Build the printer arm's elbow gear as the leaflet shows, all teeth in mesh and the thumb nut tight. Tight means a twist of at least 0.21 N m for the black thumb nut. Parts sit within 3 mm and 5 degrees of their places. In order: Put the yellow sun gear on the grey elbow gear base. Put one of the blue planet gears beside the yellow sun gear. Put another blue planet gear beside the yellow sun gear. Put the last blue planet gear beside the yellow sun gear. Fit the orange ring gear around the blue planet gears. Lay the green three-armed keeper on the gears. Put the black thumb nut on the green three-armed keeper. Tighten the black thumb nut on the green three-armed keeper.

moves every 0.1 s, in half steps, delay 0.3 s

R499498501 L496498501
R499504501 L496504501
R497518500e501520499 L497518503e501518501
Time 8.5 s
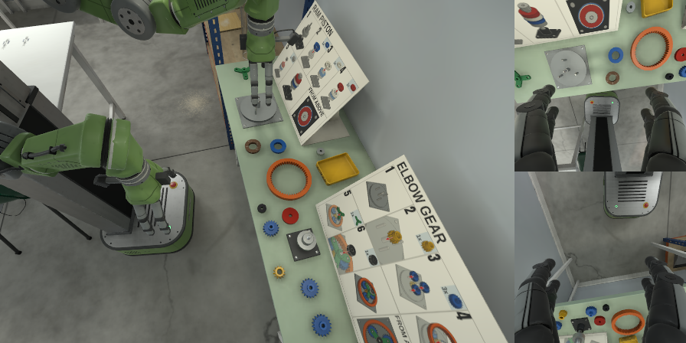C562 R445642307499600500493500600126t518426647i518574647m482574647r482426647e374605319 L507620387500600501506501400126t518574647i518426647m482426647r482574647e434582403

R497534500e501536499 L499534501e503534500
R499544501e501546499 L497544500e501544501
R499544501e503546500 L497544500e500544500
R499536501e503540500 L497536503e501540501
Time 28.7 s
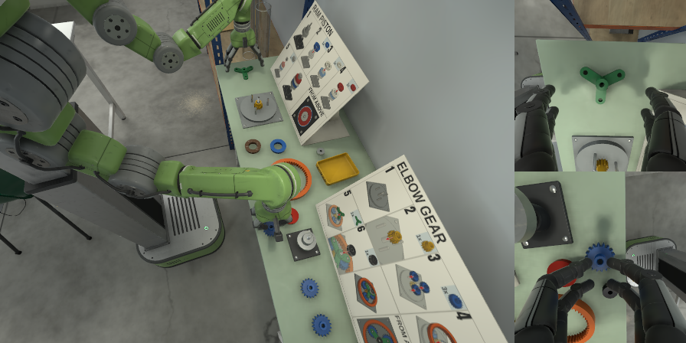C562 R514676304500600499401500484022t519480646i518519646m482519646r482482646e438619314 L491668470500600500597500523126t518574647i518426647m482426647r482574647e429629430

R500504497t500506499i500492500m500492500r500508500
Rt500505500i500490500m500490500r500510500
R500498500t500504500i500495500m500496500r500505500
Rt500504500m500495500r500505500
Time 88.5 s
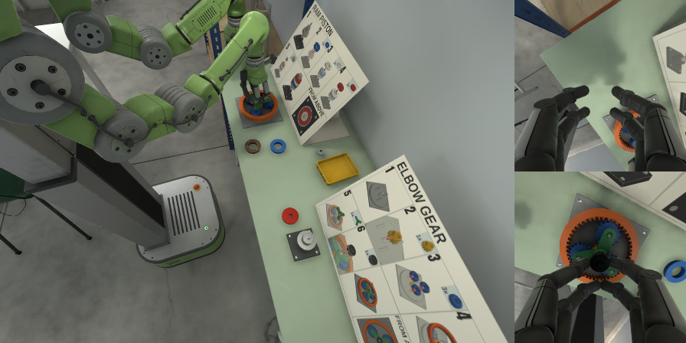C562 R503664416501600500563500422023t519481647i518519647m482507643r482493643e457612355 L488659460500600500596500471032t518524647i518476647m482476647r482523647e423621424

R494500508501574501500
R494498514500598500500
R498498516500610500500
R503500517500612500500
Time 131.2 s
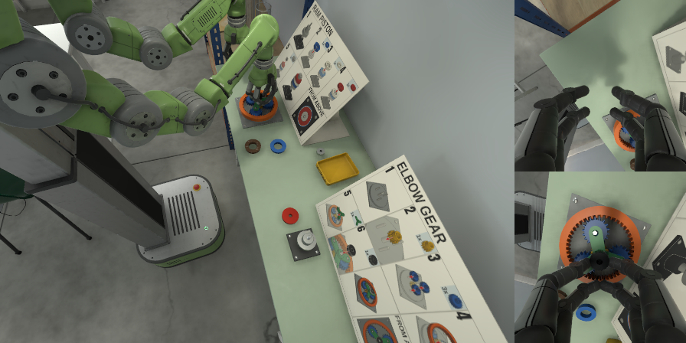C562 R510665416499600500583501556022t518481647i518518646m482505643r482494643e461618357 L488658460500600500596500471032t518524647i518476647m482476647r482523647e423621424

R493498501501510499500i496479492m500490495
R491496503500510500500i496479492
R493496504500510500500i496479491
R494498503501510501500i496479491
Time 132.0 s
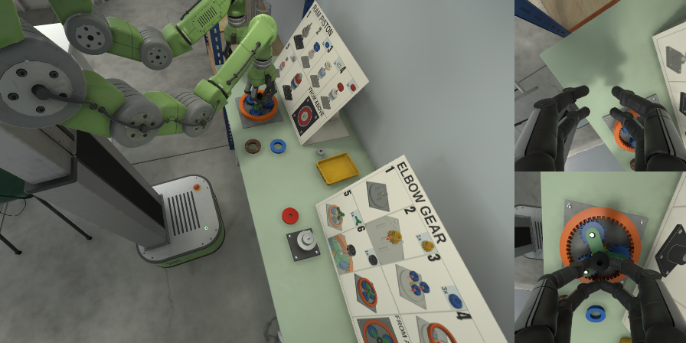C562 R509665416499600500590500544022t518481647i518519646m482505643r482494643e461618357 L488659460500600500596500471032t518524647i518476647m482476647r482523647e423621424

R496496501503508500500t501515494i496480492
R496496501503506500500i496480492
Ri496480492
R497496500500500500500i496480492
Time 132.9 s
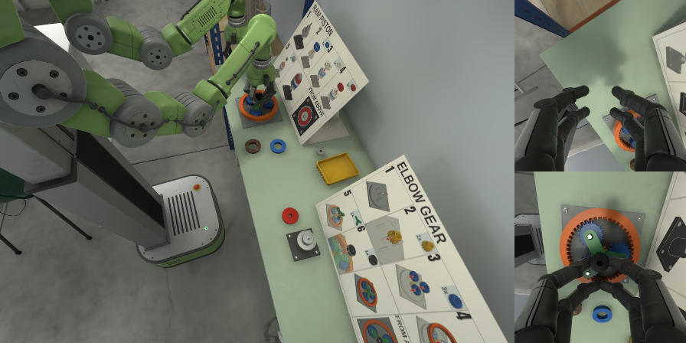C562 R508664416500600500593500536022t519481647i518519646m482505643r482494643e460619356 L488659460500600500596500471032t518524647i518476647m482476647r482523647e423621424

R504498504501450501500t500498500i500501500m500502500r500498500
R508498506500426500500t500498500i500501500m500502500r500498500
R510500507500404500500t500494500i500505500m500508501r500492501
R508500509500396500500t500493499m500514502r500487502
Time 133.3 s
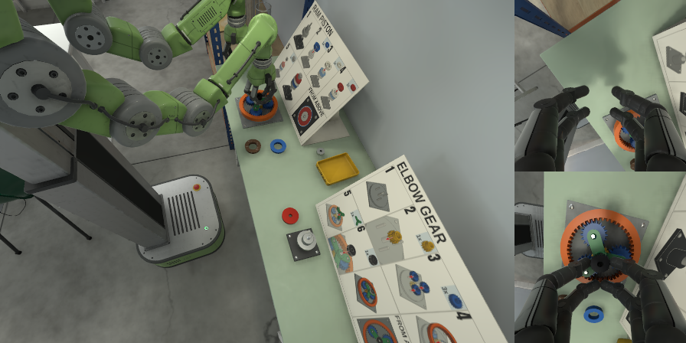C562 R509664416499600500586501552026t518479647i518521647m482507643r482492643e461618357 L488659460500600500596500471032t518524647i518476647m482476647r482523647e423621424

R505498511501394499500t500496500i500503500m500514503r500487503
R503498514501394499500t500501499m500511502r500490502
R498498513500398500500t500503500
R496496510500418500500t500502500m500503501
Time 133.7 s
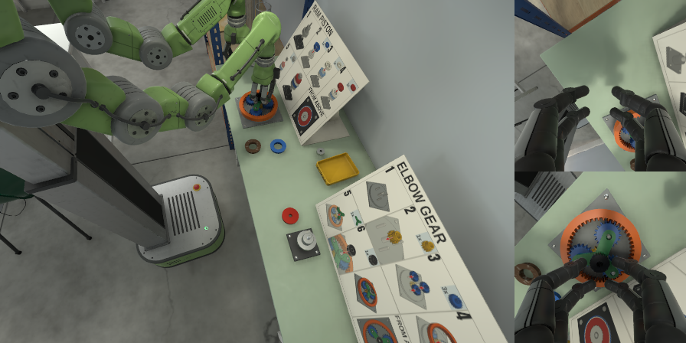C562 R510665419499600499530501595037t518472647i518525647m482516644r482483645e463615359 L488659460500600500596500471032t518524647i518476647m482476647r482523647e423621424

R494496506500440500500r500498500
R494498503500450500500
R494500503500456500500m500501500
R496500501501472499500
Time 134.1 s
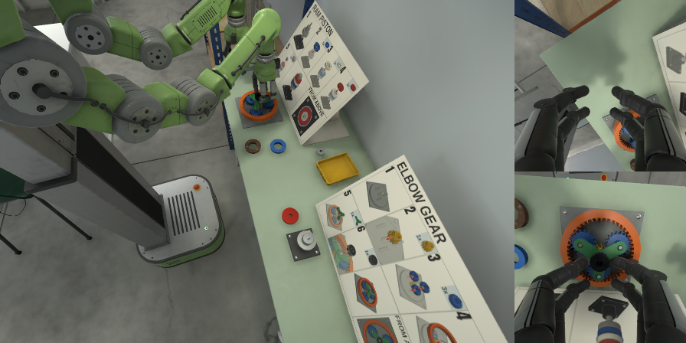C562 R510664421500600499468501595035t518474646i518526647m482524646r482476646e463613361 L488659460500600500596500471032t518524647i518476647m482476647r482523647e423621424

hold
R497498497
hold
hold
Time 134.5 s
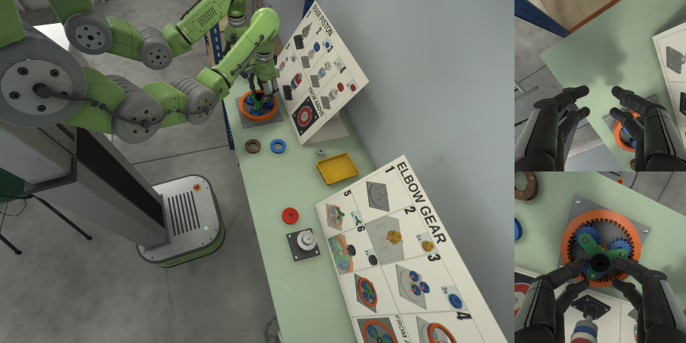C562 R509664422500600499440501580035t518475647i518526647m482526646r482475646e463612361 L488659460500600500596500471032t518524647i518476647m482476647r482523647e423621424

hold
R500498497500502500500t500506500i500494499m500495500r500505500
R499498496500504500500t500511500m500489500r500510500
R499498496500506500500t500505500i500494499
R499498496500506500500t500500499i500498500m500495500r500504500
R499498499500506500500t500506498i500493498m500495498r500505498
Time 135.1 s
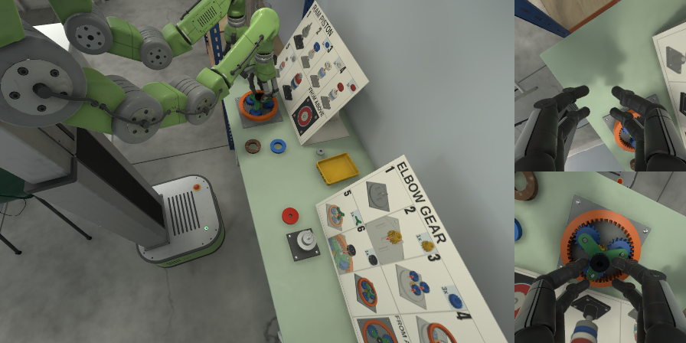C562 R509664422500600499441501581030t518478647i518523647m482524647r482477646e463612361 L488659460500600500596500471032t518524647i518476647m482476647r482523647e423621424

R499498499500508500500t500517494i500479492m500482492r500518492
R499498496501510501500t500526489i500467484m500470484r500529484
R500498494501512501500t500529486i500464481m500471483r500529483
R500498494500518500500t500527488i500466483m500479488r500520489
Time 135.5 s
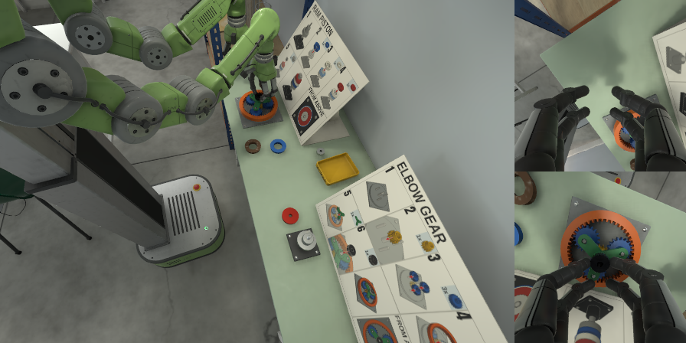C562 R509664422500600499445501583024t518480647i518520646m482514646r482485645e463612361 L488659460500600500596500471032t518524647i518476647m482476647r482523647e423621424

R500498497500526500500t500522490i500470486m500485492r500515493
R501500496500528500500t500517493i500478491m500491496r500508497
R500500494500528500500i500477491r500509496
R499498493500530500500t501518493i500476490m500489495r500511495
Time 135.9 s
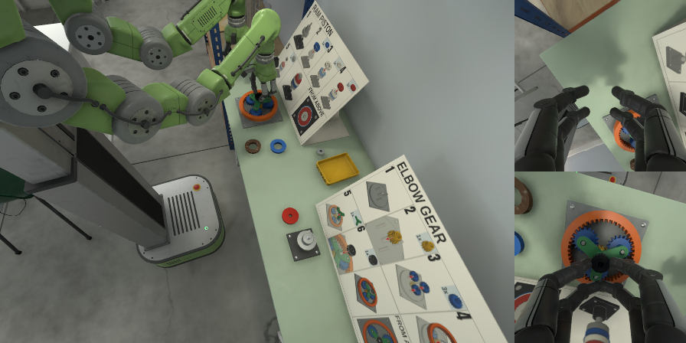C562 R509664421499600499455500589021t518482646i518520646m482505642r482495641e463613361 L488659460500600500596500471032t518524647i518476647m482476647r482523647e423621424

R497498494500528500500
R499498496500522500500i500477491m500490495r500510496
R499498496500514500500t501517493i500478491m500491495r500509496
R499498496501512499500i499479492m500492496r500508497
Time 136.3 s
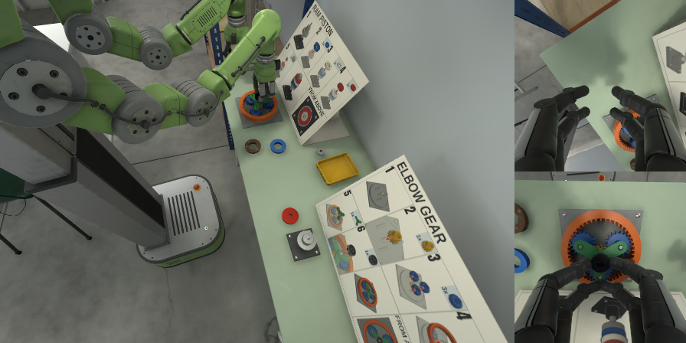C562 R510664421499600499475501597022t517482647i518520646m482505642r482494642e463613361 L488659460500600500596500471032t518524647i518476647m482476647r482523647e423621424

R499498499500498500500t501516494i499479492r500507497
Ri499479492
Ri499479492
hold
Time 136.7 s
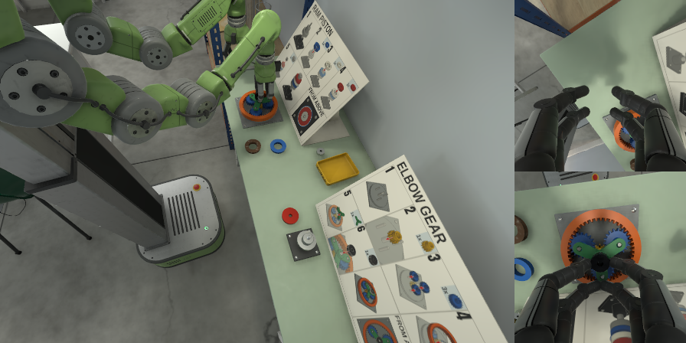C562 R510664420500600500484500599022t517482647i518520646m482505642r482494642e463614360 L488659460500600500596500471032t518524647i518476647m482476647r482523647e423621424

hold
Rt501509497i499488496m500496498r500504498
R497496497501500499500t500501500i500499500m500499500r500501500
Rt500499500i500501500m500501500r500499500
Rt500499500i500501500m500501500r500498500
R499498499t500498500i500502500m500502500r500498500
Rt500498500i500502500m500502500r500497500
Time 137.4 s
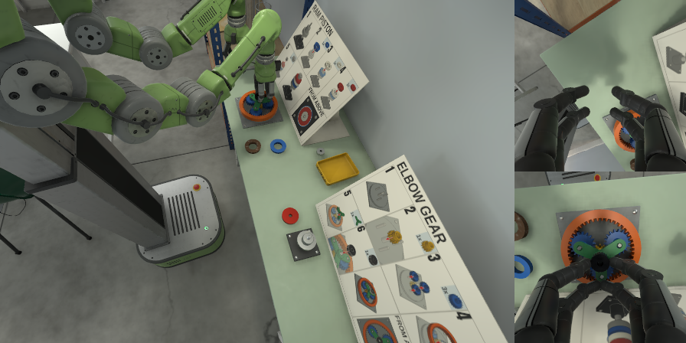C562 R510664421500600499480501598024t517481647i518521647m482506643r482493643e463613360 L488659460500600500596500471032t518524647i518476647m482476647r482523647e423621424

Rt501493499i500507500m500513502r500487502
R499496499t501493499m500516503r500485503
R499492499t501496499i500503500m500515503r500486503
R499488496m500509502
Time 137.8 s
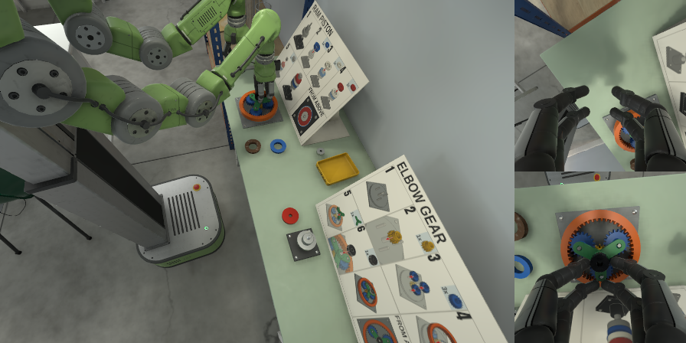C562 R510664421500600500481500598030t517478648i518523647m482509643r482490643e463614360 L488659460500600500596500471032t518524647i518476647m482476647r482523647e423621424

R499476496m500505501r500495501
R497464491t500501500
R489456472
R478456449m500501500
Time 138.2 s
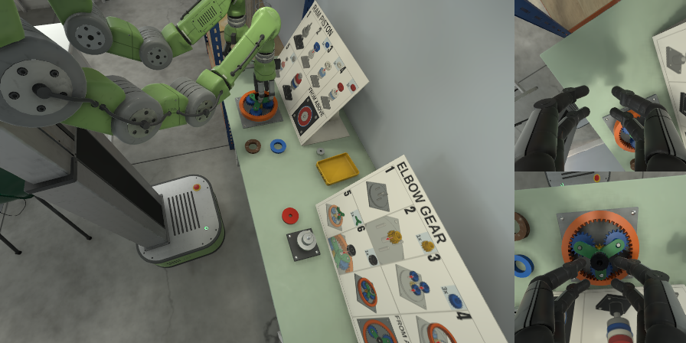C562 R510662421500600499481500598040t518472646i518528647m482525646r482475646e463613360 L488659460500600500596500471032t518524647i518476647m482476647r482523647e423621424

R467466432
R461478423
R466486430
R475492449
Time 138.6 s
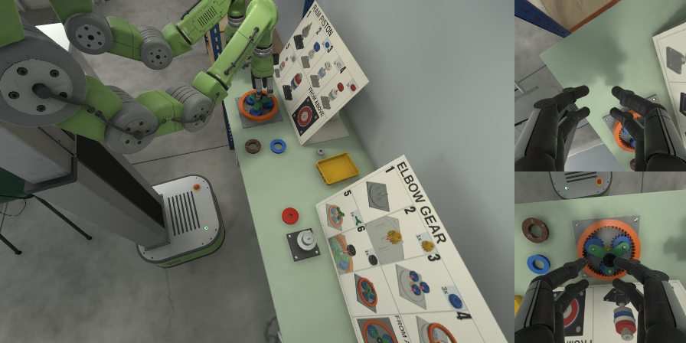C562 R507653413500600500481500598039t518473646i518528647m482526647r482474646e461614357 L488659460500600500596500471032t518524647i518476647m482476647r482523647e423621424

R485496473
hold
hold
hold
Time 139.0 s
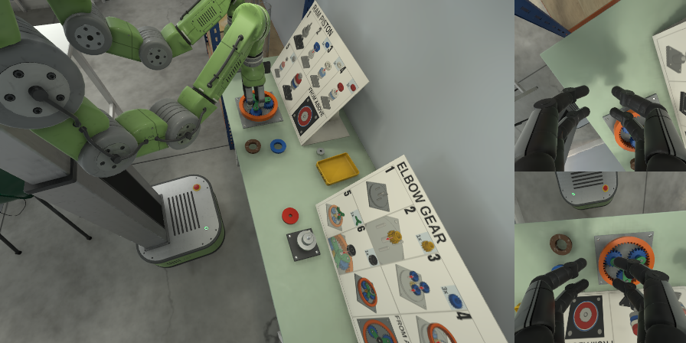C562 R500650401500600501481499598038t518473646i518528647m482527647r482473646e454616346 L488658460500600500596500471032t518524647i518476647m482476647r482523647e423621424

hold
R499498496
hold
hold
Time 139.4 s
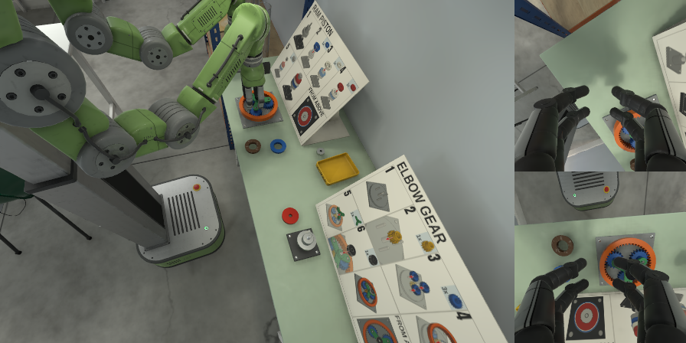C562 R500651401500600500481500598038t518473646i518528647m482527647r482473646e453616346 L488659460500600500596500471032t518524647i518476647m482476647r482523647e423621424

hold
hold
hold
hold
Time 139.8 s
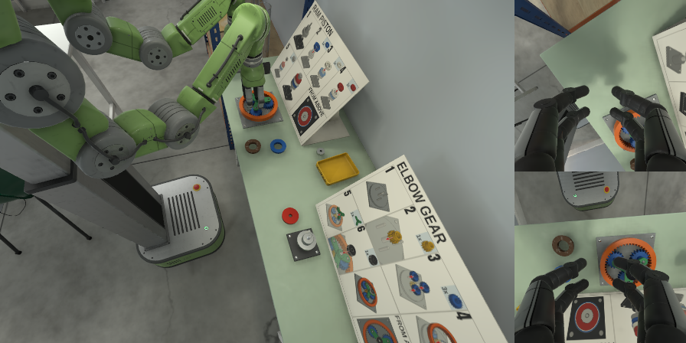C562 R500651400500600500481500598038t518473646i518528647m482527647r482473646e453616346 L488658460500600500596500471032t518524647i518476647m482476647r482523647e423621424

hold
hold
hold
hold
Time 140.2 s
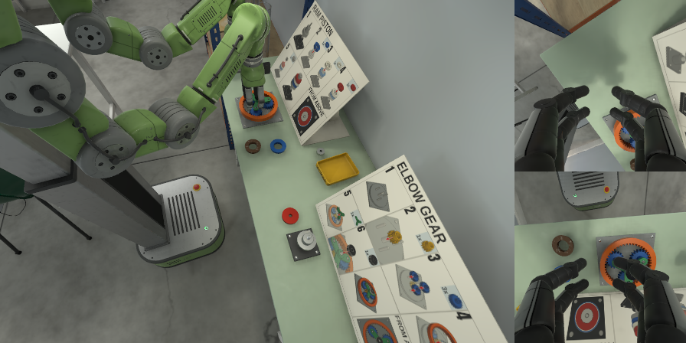C562 R500651400500600500481500598038t518473646i518528647m482527647r482473646e453616346 L488659460500600500596500471032t518524647i518476647m482476647r482523647e423621424

hold
hold
hold
hold
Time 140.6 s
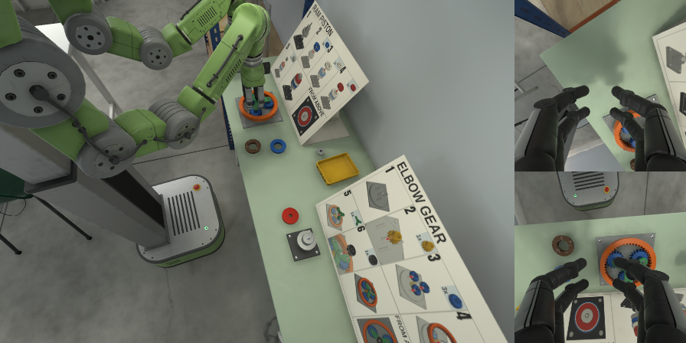C562 R500651400500600500481500598038t518473646i518528647m482527647r482473646e453616346 L488659460500600500596500471032t518524647i518476647m482476647r482523647e423621424

done
